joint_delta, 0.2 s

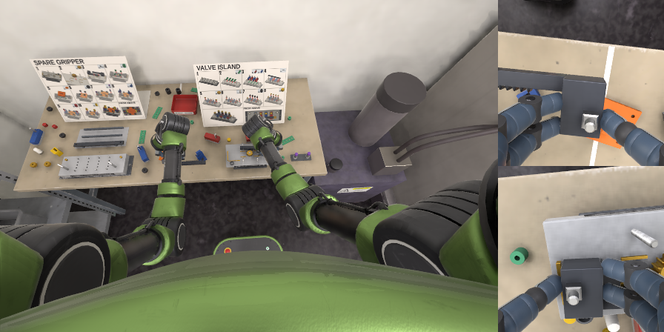R joints -20 15 69 -37 -96 -68, 539 -123 76, 6 2 -100, 1 100 2, 31, tips 0 -23 145, 12 25 147, -12 24 145. L joints -2 7 92 -41 -97 -93, 508 279 144, 1 1 -100, 0 100 1, 27, tips 0 23 144, 12 -22 146, -12 -22 147. Torso joints 844. Base. Head -4 67. Camera 93 -2 965, 39 -3 -92, -7 -100 0

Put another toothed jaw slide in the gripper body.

R501499499500503496505t500496500i500502500m500502500 L501501501502498497485t500473489i500527488m500528488 B500500500
